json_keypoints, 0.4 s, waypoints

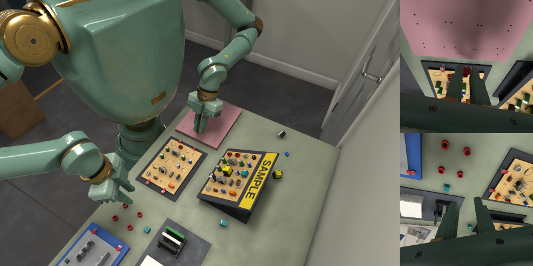R 305 -259 922, 26 23 -94, -67 74 0, 26. L 258 70 862, 10 -39 -92, 99 9 7, 12. Base. Camera 648 -369 1585, -41 47 -79, 74 67 1
{"right": {"points": [274.2, -286.4, 1035.2, 320.4, -276.1, 922.5, 289.6, -241.9, 922.4]}, "left": {"points": [245.5, 116.0, 971.7, 273.9, 71.2, 862.9, 241.8, 68.4, 860.5]}, "base": [0.0, 0.0, 0.000]}

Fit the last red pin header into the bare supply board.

{"right": {"points": [274.0, -286.2, 1035.5, 320.3, -276.3, 922.9, 289.8, -241.9, 922.8]}, "left": {"points": [212.2, 101.4, 955.9, 241.7, 31.1, 862.2, 213.5, 26.3, 861.2]}, "base": [0.1, -0.1, 0.000]}
